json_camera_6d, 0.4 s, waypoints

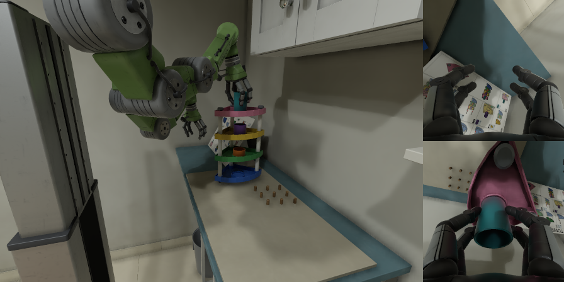R 122 -171 886, 25 87 42, -50 -25 83, 39, tips 19 -27 146, 18 28 146, -18 27 146, -18 -28 146. L -89 -35 1171, 12 88 45, -84 -16 53, 66, tips 18 41 147, 18 -41 147, -18 -41 147, -18 41 147. Base. Camera 478, 0 -96 -29
{"right": {"position": [0.122, -0.171, 0.886], "rotation": [-0.827, 0.419, -0.376, -0.504, -0.254, 0.826], "gripper": 0.039, "thumb": [0.019, -0.027, 0.146], "index": [0.018, 0.028, 0.146], "middle": [-0.018, 0.027, 0.146], "ring": [-0.018, -0.028, 0.146]}, "left": {"position": [-0.089, -0.035, 1.171], "rotation": [-0.536, 0.441, -0.720, -0.836, -0.157, 0.526], "gripper": 0.066, "thumb": [0.018, 0.041, 0.147], "index": [0.018, -0.041, 0.147], "middle": [-0.018, -0.041, 0.147], "ring": [-0.018, 0.041, 0.147]}, "base": [0.000, 0.000, 0.000]}

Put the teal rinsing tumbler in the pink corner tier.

{"right": {"position": [0.122, -0.162, 0.890], "rotation": [-0.827, 0.419, -0.376, -0.504, -0.254, 0.825], "gripper": 0.024, "thumb": [0.018, -0.012, 0.141], "index": [0.019, 0.005, 0.139], "middle": [-0.017, 0.007, 0.140], "ring": [-0.017, -0.006, 0.139]}, "left": {"position": [-0.089, -0.035, 1.171], "rotation": [-0.536, 0.441, -0.720, -0.836, -0.157, 0.526], "gripper": 0.066, "thumb": [0.019, 0.041, 0.147], "index": [0.018, -0.041, 0.147], "middle": [-0.018, -0.041, 0.147], "ring": [-0.018, 0.041, 0.147]}, "base": [0.000, 0.000, 0.000]}
